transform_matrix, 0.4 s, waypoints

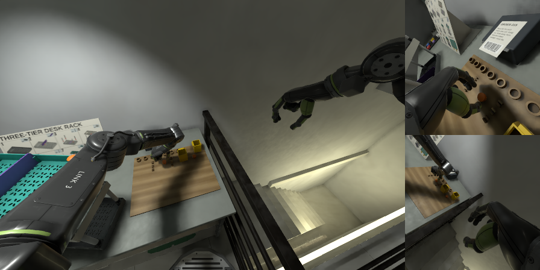R 455 -270 422, 0 0 -100, 77 64 0, 35, tips 15 22 124, 24 72 125, 6 72 125, -10 41 66, -21 39 59. L 584 225 64, 0 0 -100, -1 -100 0, 35, tips 15 -22 124, 23 -72 125, 6 -72 125, -10 -40 66, -22 -39 59. Base. Head 0 43. Camera 111 -5 688, 73 0 -68, 0 -100 0
right matrix: -0.642 0.767 0.001 0.455 0.767 0.642 0.000 -0.270 -0.001 0.001 -1.000 0.422; gripper: 0.035; thumb: 0.015 0.022 0.124; index: 0.024 0.072 0.125; middle: 0.006 0.072 0.125; ring: -0.010 0.041 0.066; little: -0.021 0.039 0.059
left matrix: 1.000 -0.008 -0.001 0.584 -0.008 -1.000 0.001 0.225 -0.001 -0.001 -1.000 0.064; gripper: 0.035; thumb: 0.015 -0.022 0.124; index: 0.023 -0.072 0.125; middle: 0.006 -0.072 0.125; ring: -0.010 -0.040 0.066; little: -0.022 -0.039 0.059
base: 0.000 0.000 0.000
head: 0.000 0.749

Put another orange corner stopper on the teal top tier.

right matrix: -0.642 0.766 0.000 0.455 0.766 0.642 0.000 -0.270 -0.001 0.000 -1.000 0.422; gripper: 0.036; thumb: 0.015 0.021 0.124; index: 0.024 0.073 0.125; little: -0.021 0.039 0.060
left matrix: 1.000 -0.009 -0.001 0.584 -0.009 -1.000 0.000 0.224 -0.001 0.000 -1.000 0.031; gripper: 0.036; thumb: 0.015 -0.021 0.124; middle: 0.006 -0.072 0.126; little: -0.021 -0.040 0.059
head: 0.002 0.749
